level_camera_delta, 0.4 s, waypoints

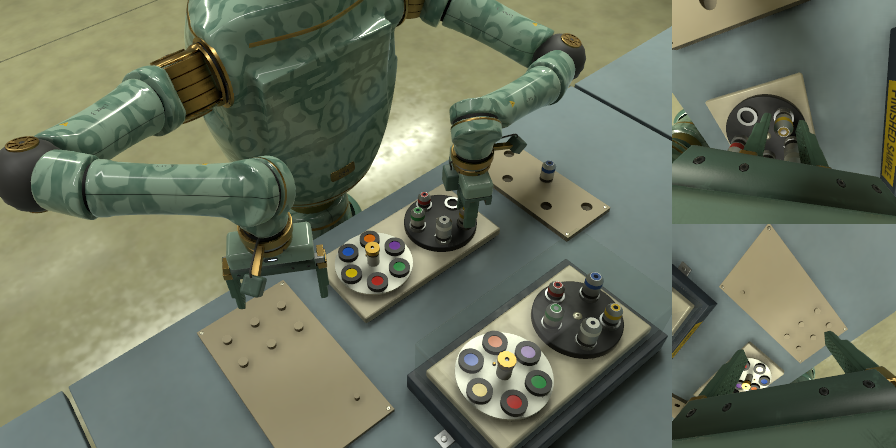R -138 722 524, 0 100 0, -99 0 -11, 108. L 167 848 777, 0 100 1, 12 1 -99, 36. Camera 1764, -6 74 67, 100 8 0

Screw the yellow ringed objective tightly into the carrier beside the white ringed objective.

R500500500 L500500501500449500500
